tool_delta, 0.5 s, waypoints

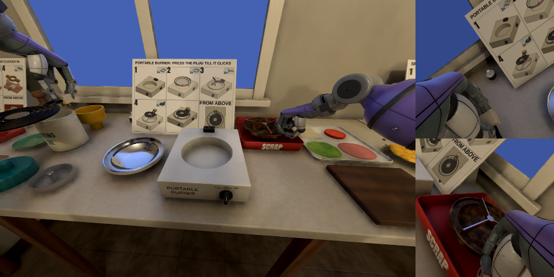R 276 266 430, -8 100 3, -42 -6 90, 0, tips 16 38 106, 20 51 107, 7 45 62, -10 43 56. L -402 105 385, -1 99 -14, -6 -14 -99, 19, tips 15 -30 124, 23 -64 125, 7 -64 124, -10 -43 56. Base. Head 3 33. Camera 298, 0 54 84, 100 0 0

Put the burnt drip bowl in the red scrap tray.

R500499501502499500501t500497500i499504501m500499500r500500500 L500500500499500500485t502477492i499509498m499510496r500500500 B500500500
